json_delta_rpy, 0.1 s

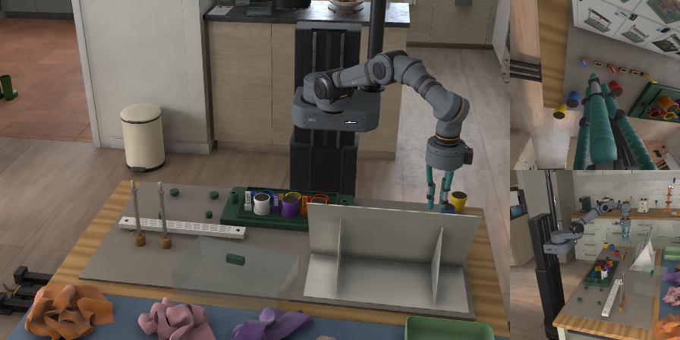R 561 378 148, -1 0 -100, 84 -53 -1, 24. Base. Camera 2207 186 1141, -86 -17 -48, -19 98 -2

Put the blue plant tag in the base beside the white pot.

{"arm": {"position": {"x": 1.3, "y": 6.1, "z": -10.6}, "rotation": {"roll": 0.0, "pitch": 0.0, "yaw": 0.8}}}
